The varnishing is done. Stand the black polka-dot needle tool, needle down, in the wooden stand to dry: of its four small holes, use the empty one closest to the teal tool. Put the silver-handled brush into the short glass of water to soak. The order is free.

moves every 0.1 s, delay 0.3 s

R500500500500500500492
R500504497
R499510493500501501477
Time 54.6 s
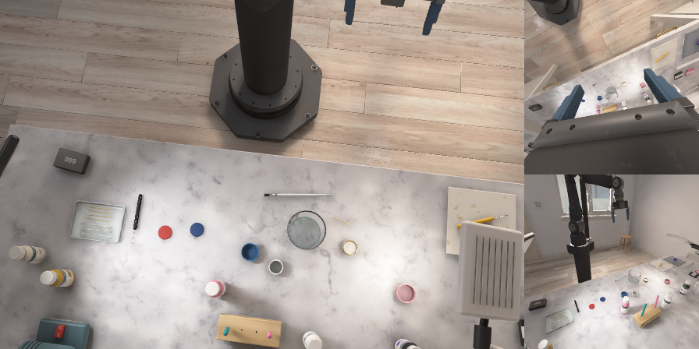C576 R549664350509598484596487476110

R496521486497505504500
R492533478494511508477
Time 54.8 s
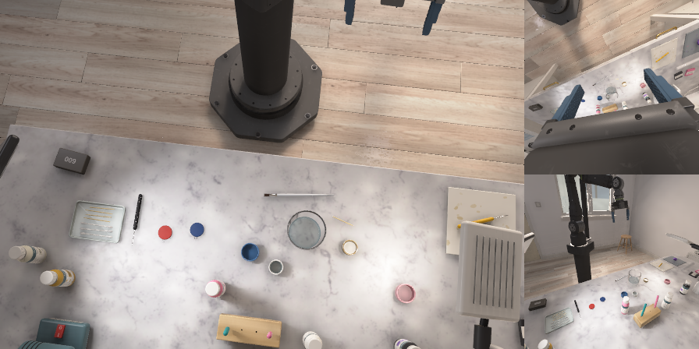C576 R549664350509598484596487476110

R490539473491517512500
R489539472489522515487
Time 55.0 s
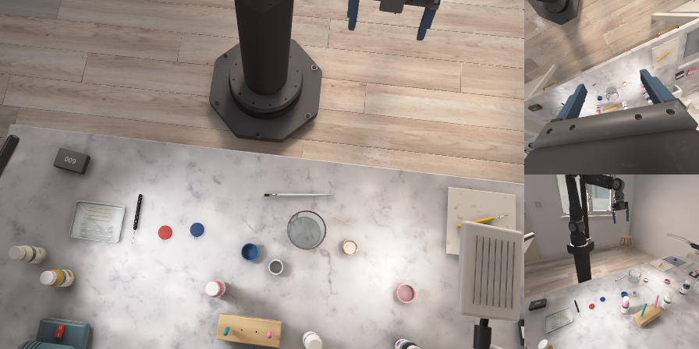C576 R548668347506598483596489473087

R489535473487525517500
R489535473487527518483
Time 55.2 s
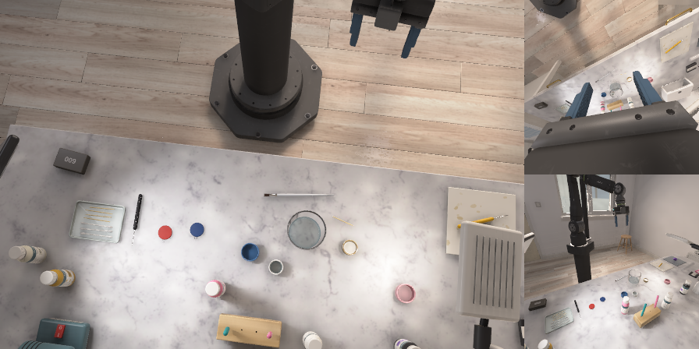C576 R546674343500598479594493466075

R489536472487527517500
R488541470486528515489
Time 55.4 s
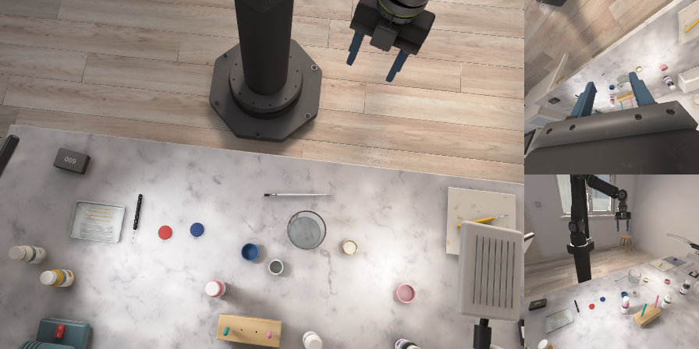C576 R543684336480594471585502447062

R488544468486528512500
R488549465486528510500
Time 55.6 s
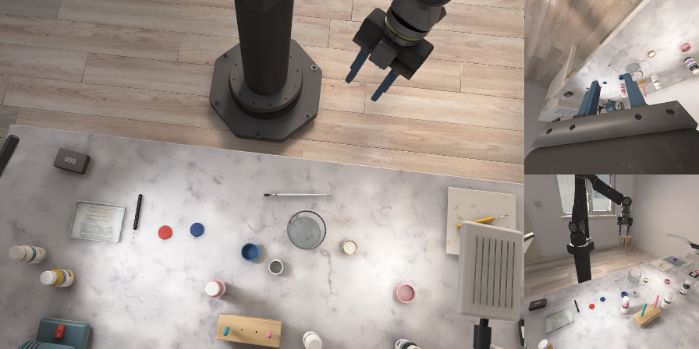C576 R542689331467589469576506435045

R488550464488527508500
R488551464490524507500
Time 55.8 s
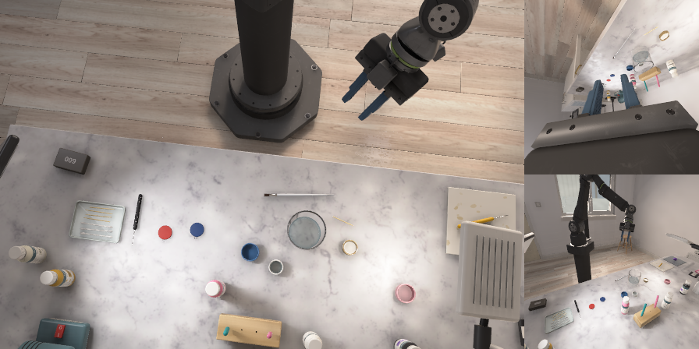C576 R539700323449580469557505418034

R488550466494523507500
R488551467498524508500
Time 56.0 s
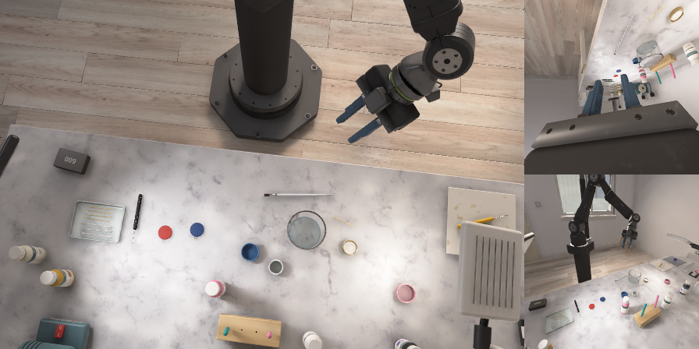C576 R536711316439574474539500408034

R489546471501521507500
R490540476502514505500
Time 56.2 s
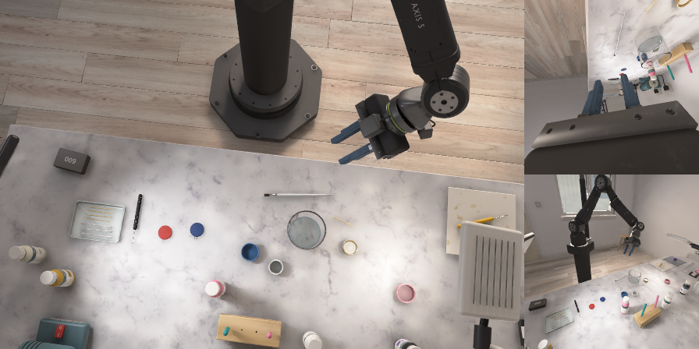C576 R534719310433571479527497404034

R491529484502507503500
R494520490
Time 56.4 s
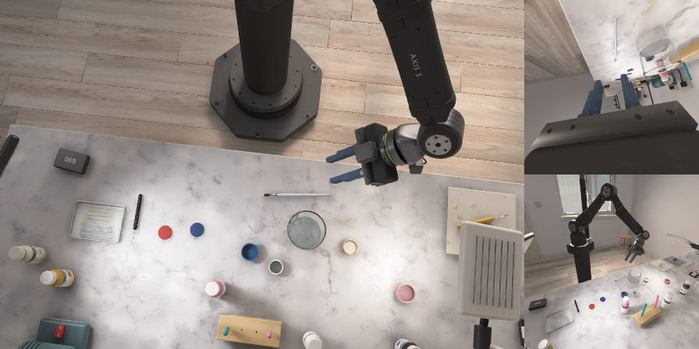C576 R532729303426567491510498401034

R496511495
hold
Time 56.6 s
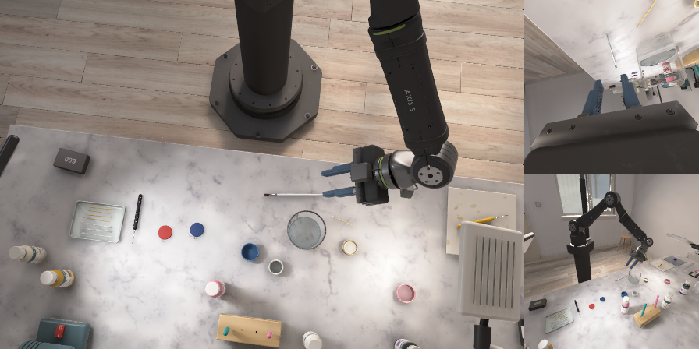C576 R530738298423564500500500400034

R500501500
hold
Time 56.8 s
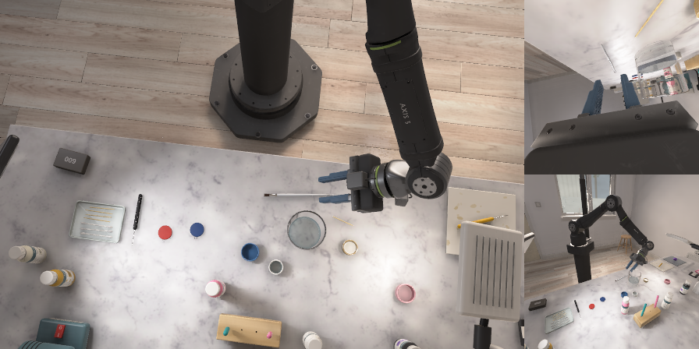C576 R529741297423564500500500400034

hold
R499503500
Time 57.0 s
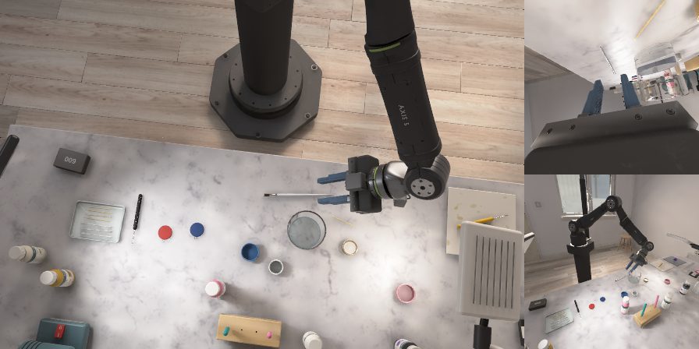C576 R528741297423564500500500400034

R496507500
R493513501
R492518501
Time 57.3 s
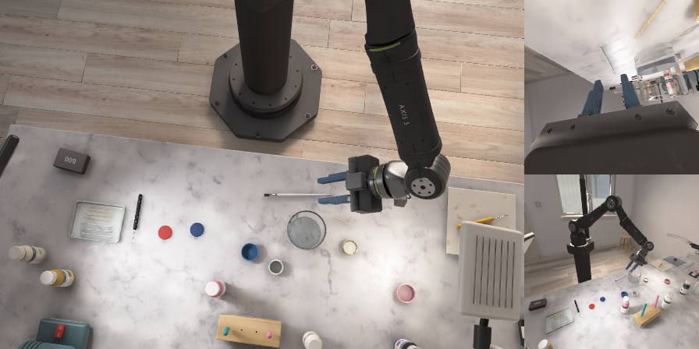C576 R529741297423564500501500400034

R493518501
R495514500
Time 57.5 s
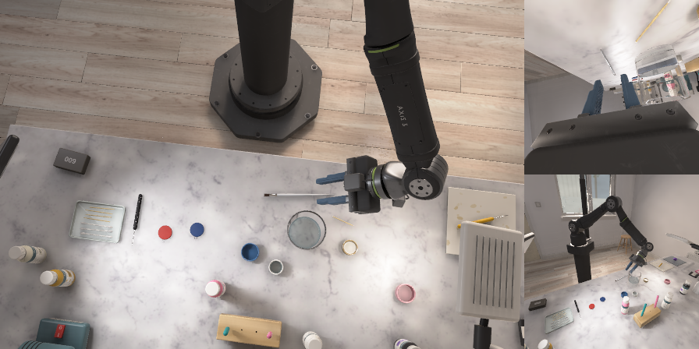C576 R528743297423564500501500400034

R497509500
R499506499
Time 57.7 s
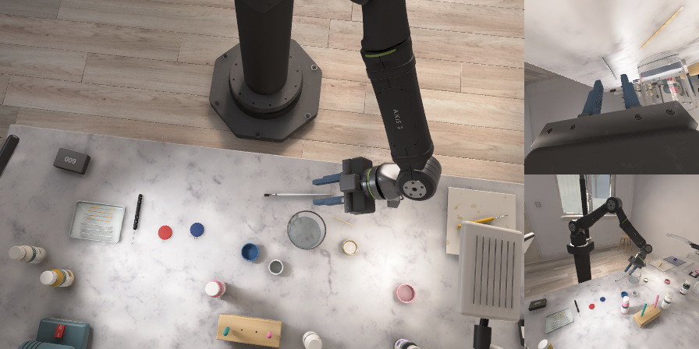C576 R526747297423564500501500400034

hold
R500501500
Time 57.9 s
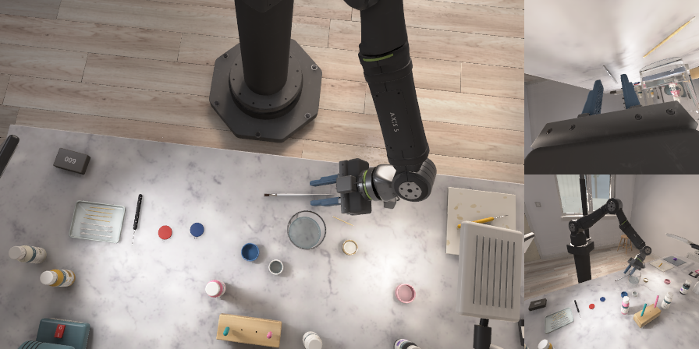C576 R525750297423564500501500400034

R500500500500500500466
R500500500
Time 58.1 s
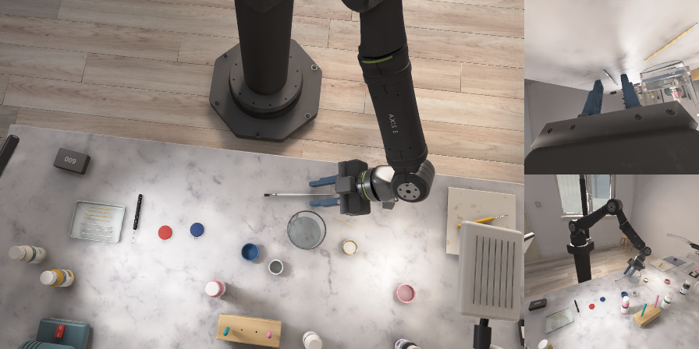C576 R525751297423564500501500400034

hold
hold
hold
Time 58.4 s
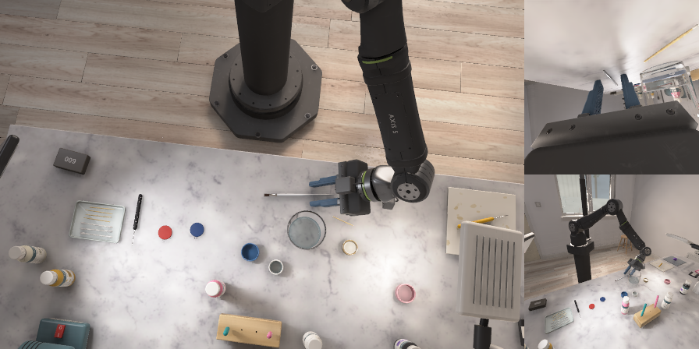C576 R525751297423564500501500400034

hold
hold
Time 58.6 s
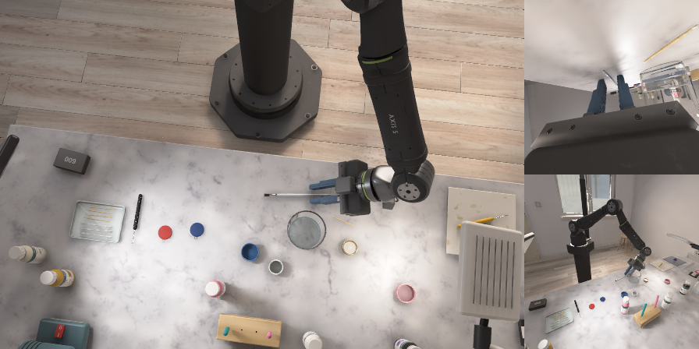C576 R525751297423564500501500400011

R500497500
R500493500
R500486500
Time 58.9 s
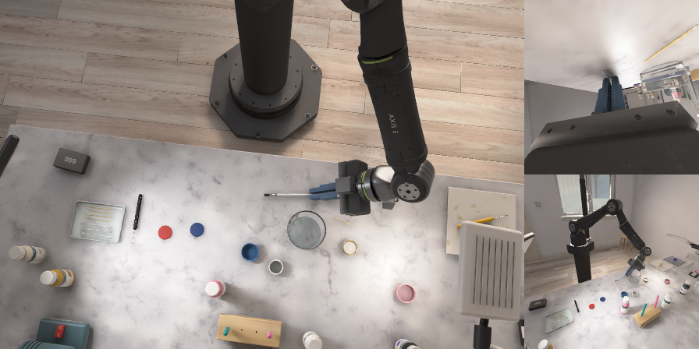C576 R525751297423564500501500400004

R500479500
R500477500
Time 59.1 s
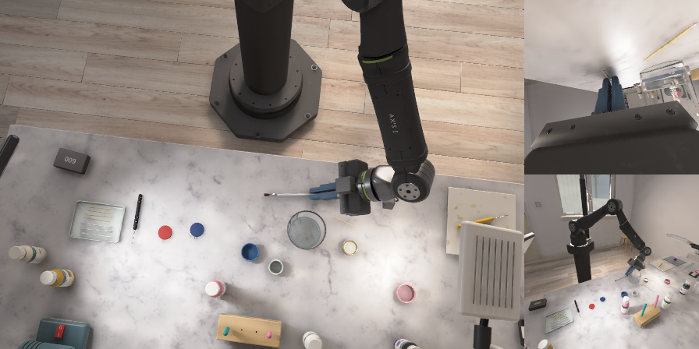C576 R525749297423564500501500400004

R500480500
R500487500
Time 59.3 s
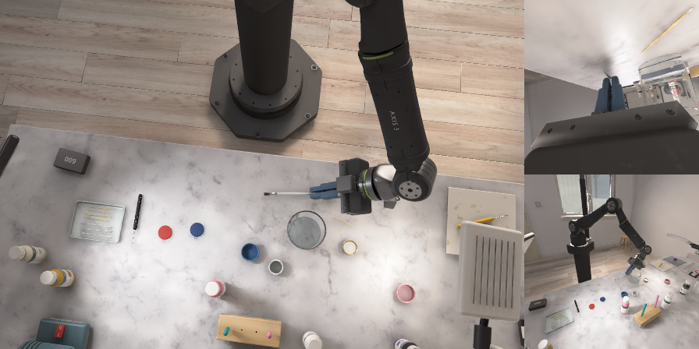C576 R525746297423564499501500400004

hold
hold
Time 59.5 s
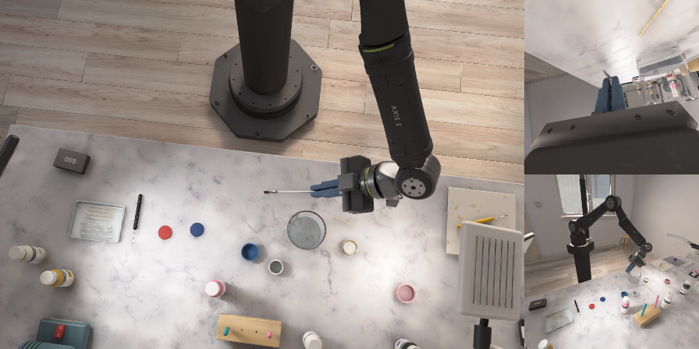C576 R525741297423564500501500400004

R499499500
R498493499497500500500
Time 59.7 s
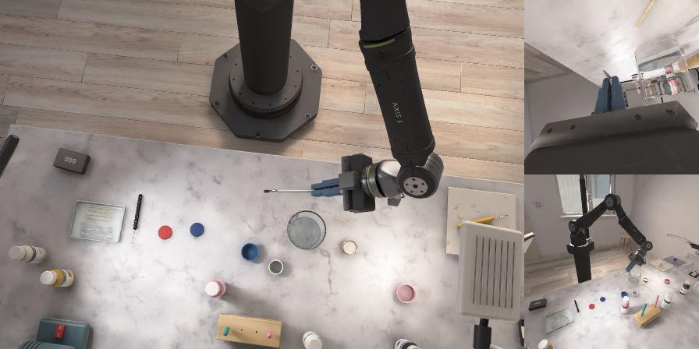C576 R525739297423564500501500400004

R497486497493501499500
R496479494485501498500
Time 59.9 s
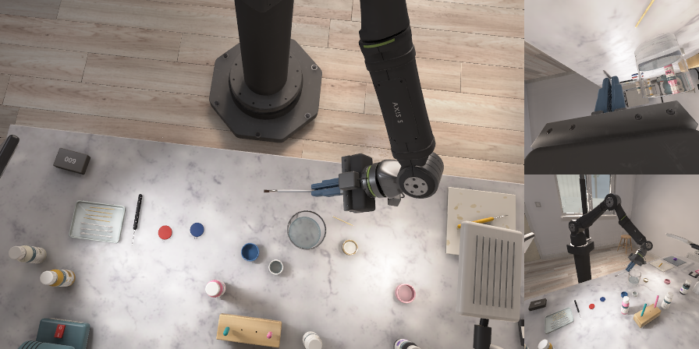C576 R525739297423564500501500400004

R494476492476501497500
R494475492469502494500
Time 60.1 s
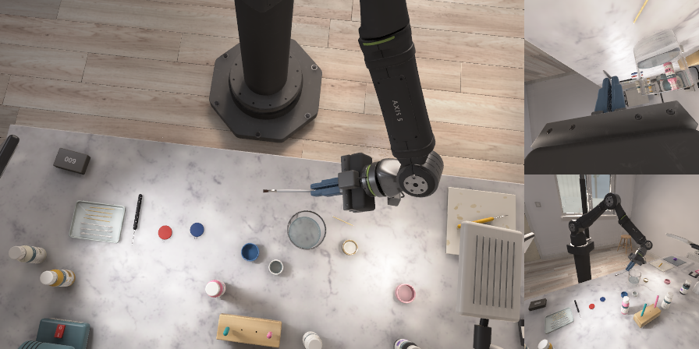C576 R524737297424564497500496400004

R495475492467502490500
R497474492467502486500
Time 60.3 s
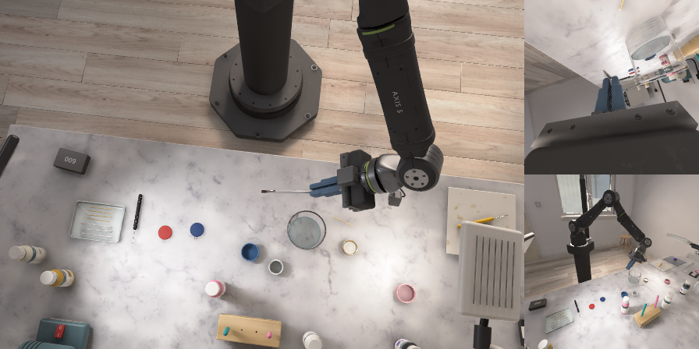C576 R523733296424565491499485401004

R498475492470502484500
R500476492472502481500
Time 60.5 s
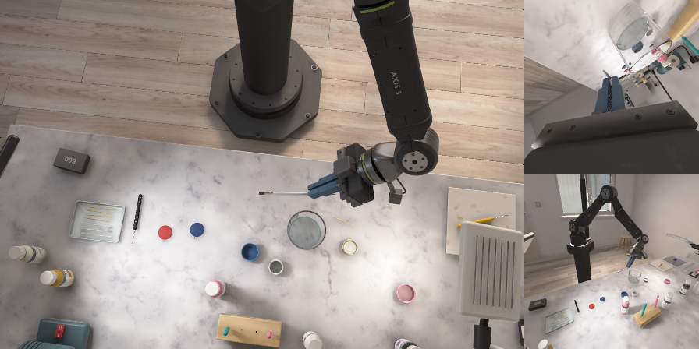C576 R522728294427565477496462407004

R501476493473502477500
R503475494475502474500
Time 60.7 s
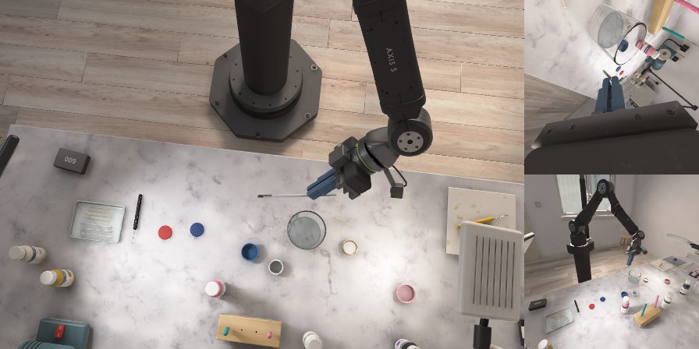C576 R522722292434565462490443419004

R504475494479503472500
R506475494482503470500
